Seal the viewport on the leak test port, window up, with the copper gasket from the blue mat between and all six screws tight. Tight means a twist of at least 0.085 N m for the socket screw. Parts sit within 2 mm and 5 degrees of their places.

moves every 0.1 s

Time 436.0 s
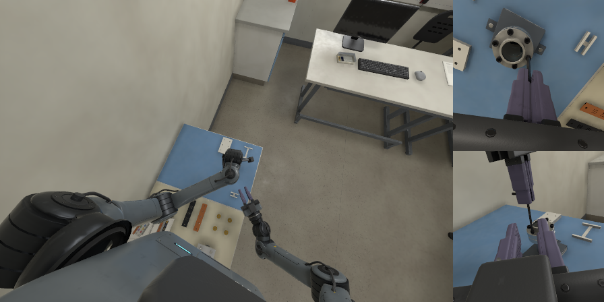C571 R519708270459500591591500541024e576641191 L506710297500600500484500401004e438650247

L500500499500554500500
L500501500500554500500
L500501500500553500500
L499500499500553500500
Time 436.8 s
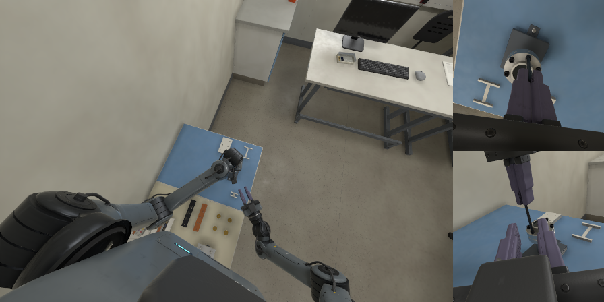C571 R519708270459500591591500541024e576641191 L506710297500600500401500513004e433650243

L499500500500553501500
L500500500500553501500
L499501501500554500500
L499501500500553500500
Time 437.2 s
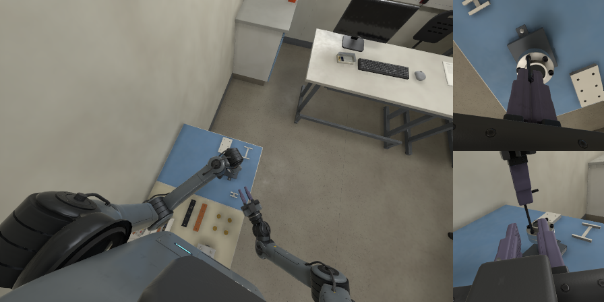C571 R519708270459500591591500541024e576641191 L506710297500600500442500581004e434650242

L500500500500553500500
L500500501500553501500
L500500501500553501500
L500500501500554500500
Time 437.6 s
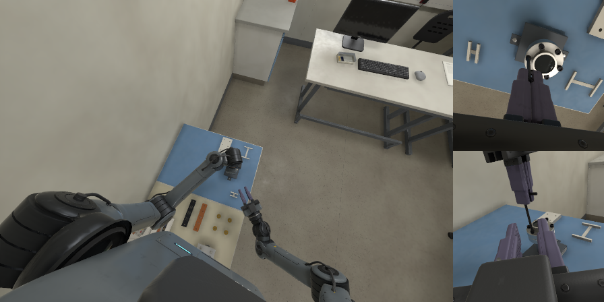C571 R519708270459500591591500541024e576641191 L506710297500600500530500596004e436650244

L500501501500554500500e511499508
L500501501500553500500
L500501501500553501500
L500501500500553501500
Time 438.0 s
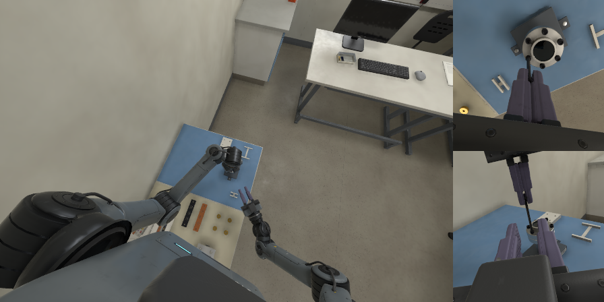C571 R519707270459500591591500541024e576641191 L506710298500600500590500543004e441649247

L500500500500549500500e504498506
L499497500500525500500
L499493500500497500500
L500494500500471500500
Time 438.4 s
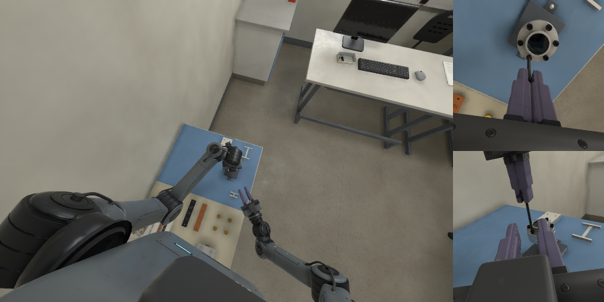C571 R519708270459500591591500541024e576641191 L505708298500600500600500506004e443649247

L500498500500454500500
L499500499500449500500
L499500499500448500500
L500500500501447500500
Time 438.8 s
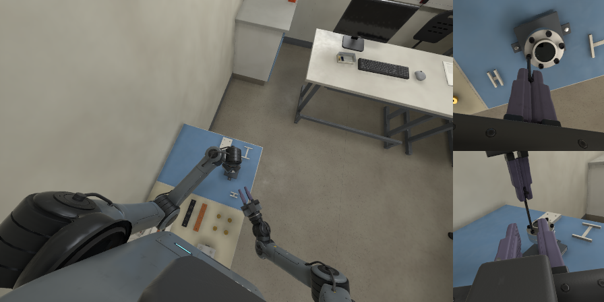C571 R519708270459500591591500541024e576641191 L505708297500600500576500565004e440650243

L500500500501448500500
L500500499500448500500
L500500499500448500500
L500500499500448500500
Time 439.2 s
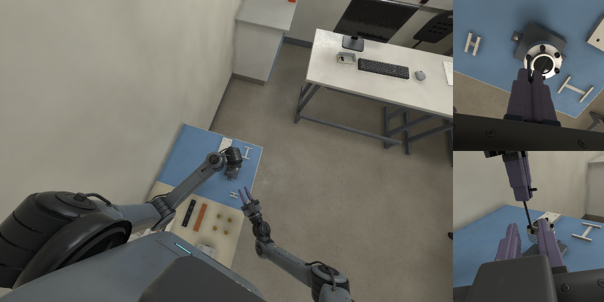C571 R519708270459500591591500541024e576641191 L505708297500600500506500600004e436650242

L500500499500447500500
L501500499500448500500
L501500500500448500500
L501500500501448500500
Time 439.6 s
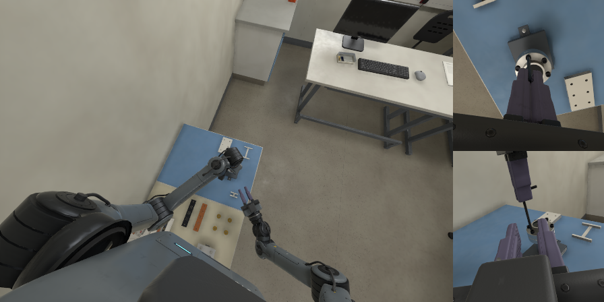C571 R519708270459500591591500541024e576641191 L505708297500600500425500566004e434650242

L501500500501448500500
L501500500500448500500
L501500500500448500500
L501499500500447500500
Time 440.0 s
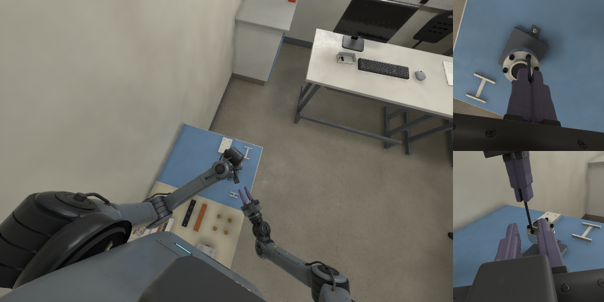C571 R519708270459500591591500541024e576641191 L506708297500600500400500492004e433650244

L500500500500448500500
L500500501500448500500
L501500501500448500500
L501500501500448500500
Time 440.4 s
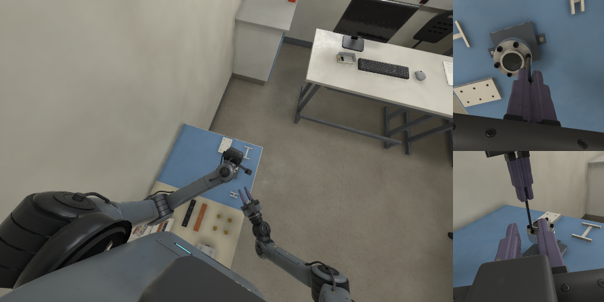C571 R519708270459500591591500541024e576641191 L506708297500600500437500422004e435650246

L500500500500448501500
L500500500500448501500
L500500501500448500500
L500500501500447500500
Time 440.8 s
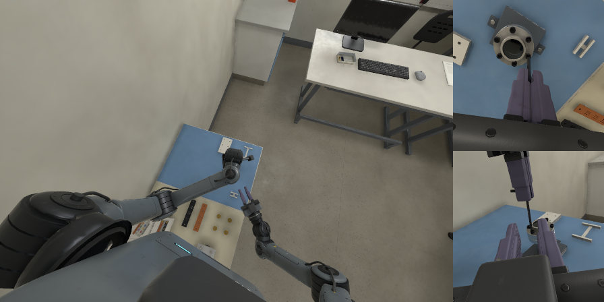C571 R519708270459500591591500541024e576641191 L506708297500600500502500400004e438650249

L500500500500451500500
L500501501500470501500e503500503
L500503500
L499505500
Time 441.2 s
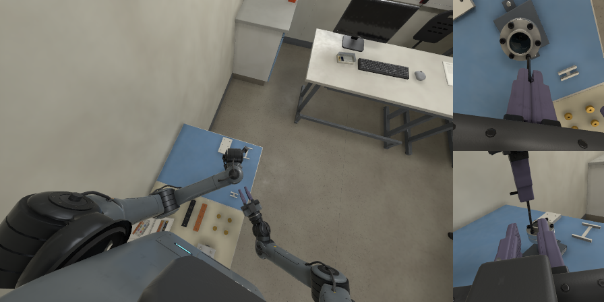C571 R519708270459500591591500541024e576641191 L506709298499600500556500417004e440649251

L500505499
hold
hold
hold
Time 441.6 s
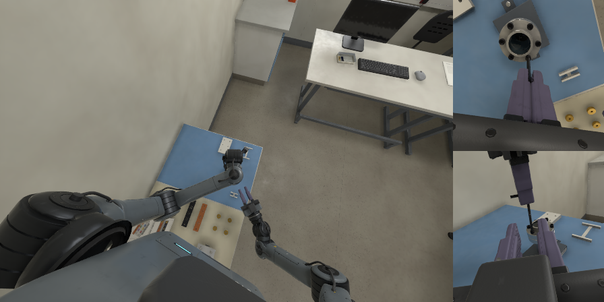C571 R519708270459500591591500541024e576641191 L506710298500600500556500417004e441649249

L500500500500523500500
L500501500500545500500
L500501499500553500500
L500501499500554500500
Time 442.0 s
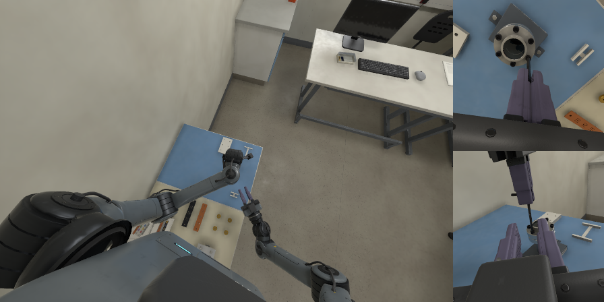C571 R519708270459500591591500541024e576641191 L506710297500600500505500400004e438650247

L500500499500554500500
L499500499500553500500
L499500499500553500500
L499500500500554500500
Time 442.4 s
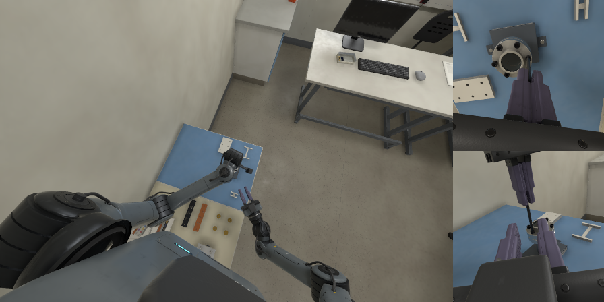C571 R519708270459500591591500541024e576641191 L506710297500600500430500428004e435650244

L499500500500554501500
L499500500500553501500
L499500500500553500500
L499501500500553500500
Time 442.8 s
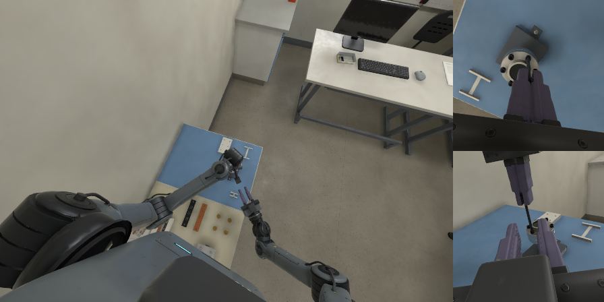C571 R519708270459500591591500541024e576641191 L506710297500600500400500493004e433650243

L499500500500553500500
L499500500500553500500
L499500500500553501500
L500500501500553501500
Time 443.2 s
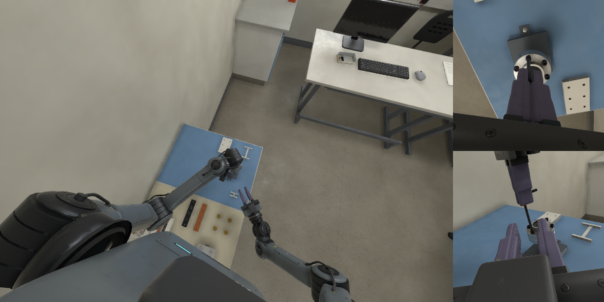C571 R519708270459500591591500541024e576641191 L506710297501600500427500568004e433650242

L499500501500553500500
L499500501500553500500
L500500501500554501500
L500500501500554501500
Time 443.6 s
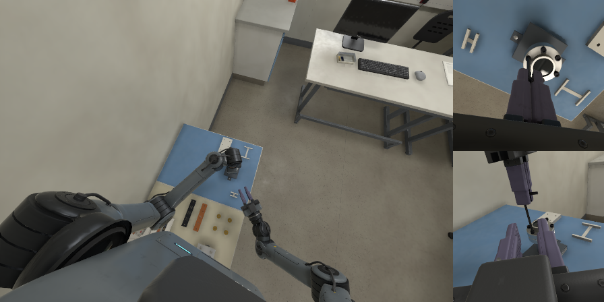C571 R519708270459500591591500541024e576641191 L505710297500600500510500599004e436650244

L500501501500553500500
L500501501500553500500
L500501501500553500500
L500500500500553500500
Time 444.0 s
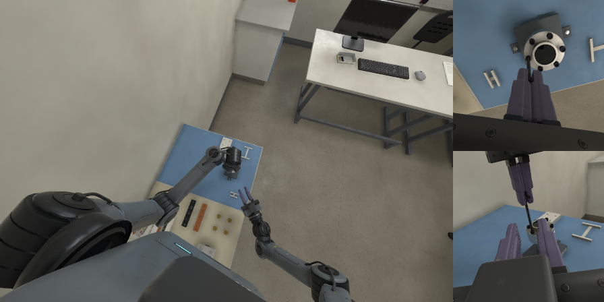C571 R519708270459500591591500541024e576641191 L505710298500600500573500568004e439650246

L500500500500553501500
L501500501500549501500e507499507
L500497501
L499493500500497500500
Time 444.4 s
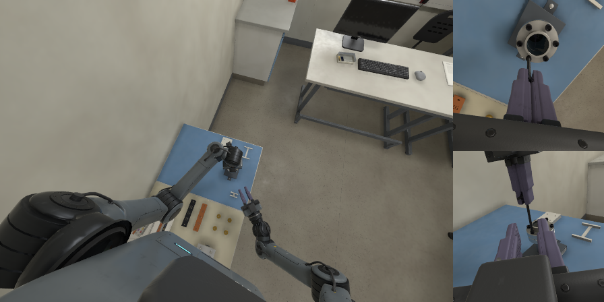C571 R519708270459500591591500541024e576641191 L506709298500600500600500501004e443649248

L499495500500471500500
L500498499500454500500
L500499499501448500500
L499500499501448500500
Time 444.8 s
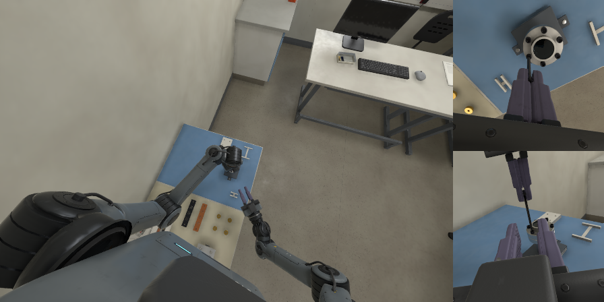C571 R519708270459500591591500541024e576641191 L506708297500600500582500557004e441650244

L499500500501448500500
L500500499500448500500
L500500499500448500500
L500500499500448500500
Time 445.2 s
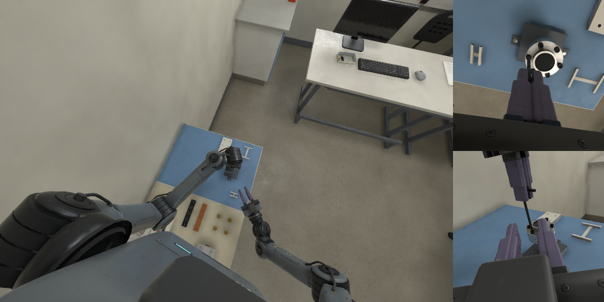C571 R519708270459500591591500541024e576641191 L505708297500600500516500599004e437650242

L500500499501448500500
L500500499501448500500
L500500500500448500500
L501500500500448499500
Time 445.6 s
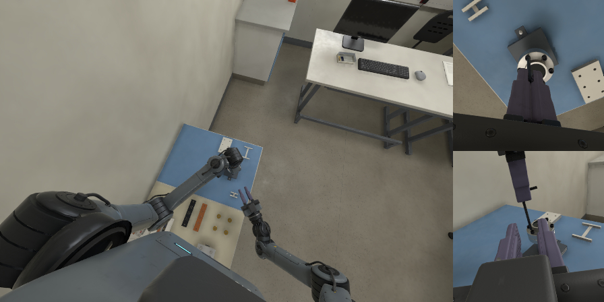C571 R519708270459500591591500541024e576641191 L505708297500600500440500580004e434650242

L502500499501448500500
L501500499500447500500
L501500500500448500500
L501500500500448500500
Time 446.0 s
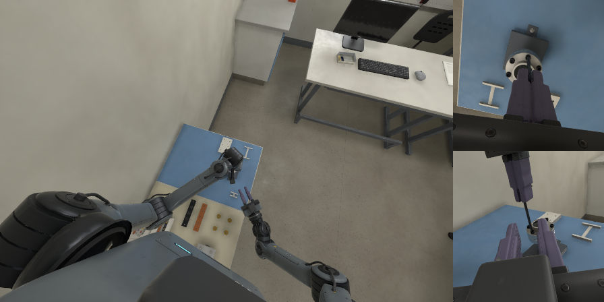C571 R519708270459500591591500541024e576641191 L506708297500600500401500512004e433650243

L501500501500448500500
L501500500500448500500
L501500500500448500500
L501500501500448500500
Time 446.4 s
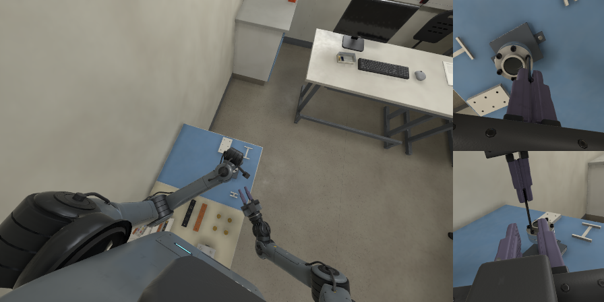C571 R519708270459500591591500541024e576641191 L506708297500600500423500437004e434650245

L501499501500448501500
L500500501500447501500
L500500501500447500500
L500500500500448500500
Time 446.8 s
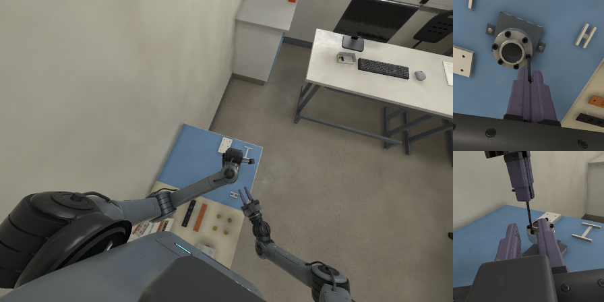C571 R519708270459500591591500541024e576641191 L506708297500600500493500400004e438650248

L500500501500448501500e506499507
L500500501500452501500
L499502501500470500500
L500503500
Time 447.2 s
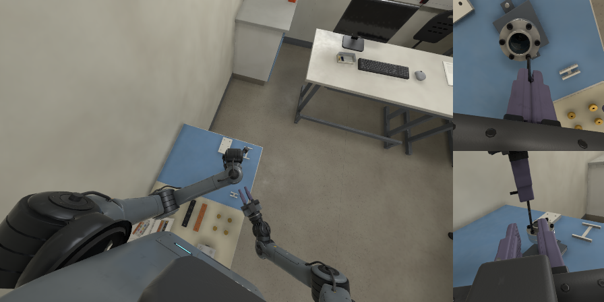C571 R519708270459500591591500541024e576641191 L506708298500600500553500415004e440649250

L500505499500499500500
L500504500
L500504500
L499504500
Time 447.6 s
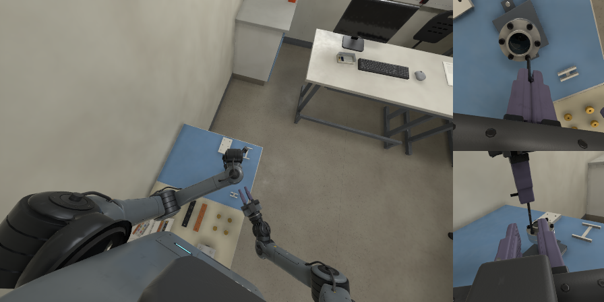C571 R519708270459500591591500541024e576641191 L506709298500600500556499417004e441649250

hold
hold
L499500500
L500496500
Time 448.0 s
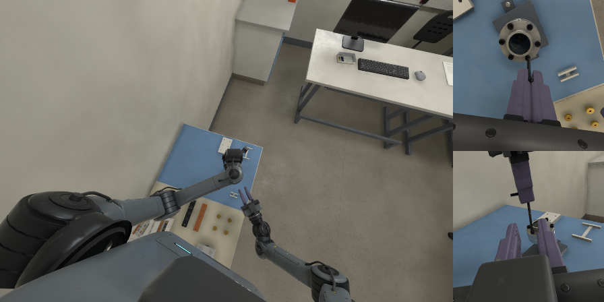C571 R519708270459500591591500541024e576641191 L506709298500600500556500417004e441649250

L500490500
L500486500
L500486500
L500488500
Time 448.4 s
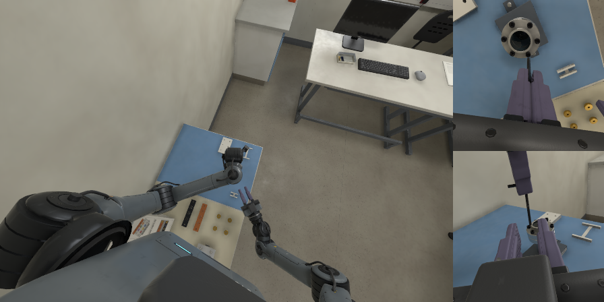C571 R519708270459500591591500541024e576641191 L506705298500600500556500417004e437649256

L500493500
hold
hold
hold
hold
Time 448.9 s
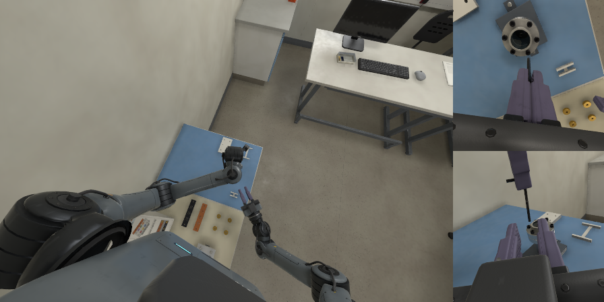C571 R519708270459500591591500541024e576641191 L506702298500600500556500417004e436648257

L500507501
L500514502
L500515500
L501512499
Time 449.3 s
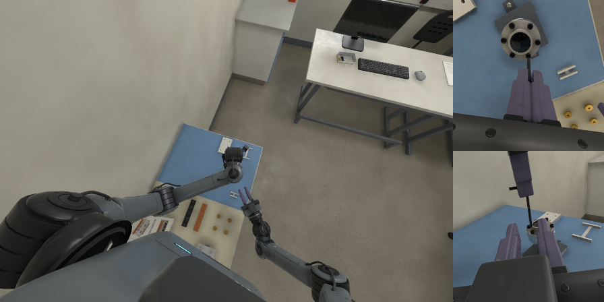C571 R519708270459500591591500541024e576641191 L506707298500600500556500417004e440649252

L500510499
L500508499
L500504500
hold
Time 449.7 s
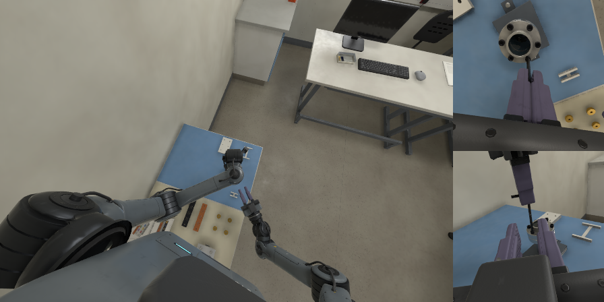C571 R519708270459500591591500541024e576641191 L506710298500600500556500417004e442649249

hold
L498501499
hold
L497501498
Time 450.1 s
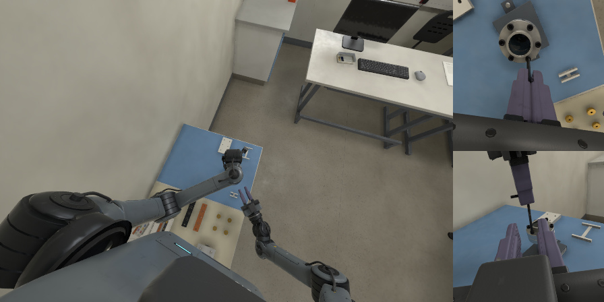C571 R519708270459500591591500541024e576641191 L506710298501600500556500417004e442649248

L497500498
hold
L500501500
hold
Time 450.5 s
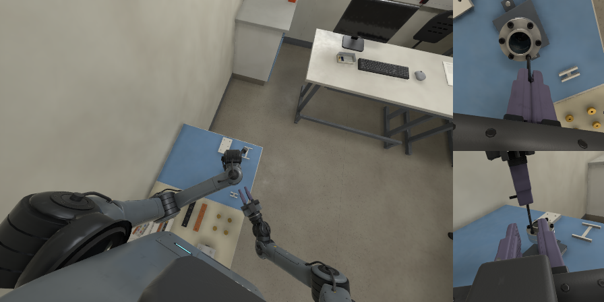C571 R519708270459500591591500541024e576641191 L506710297501600500556500417004e441649248

L500500500500500501500
hold
hold
L500500500500523500500
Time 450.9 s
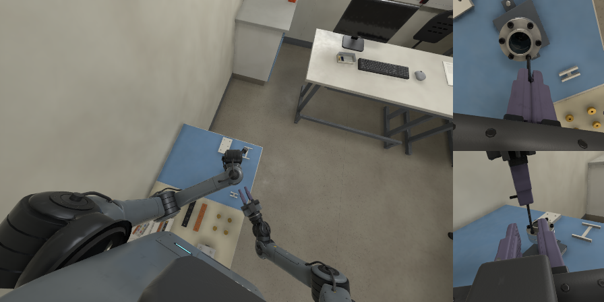C571 R519708270459500591591500541024e576641191 L506710297500600500556500417004e441649249

L500500500500546500500
L500501500500554500500
L500501500500555500500
L500501500500555501500
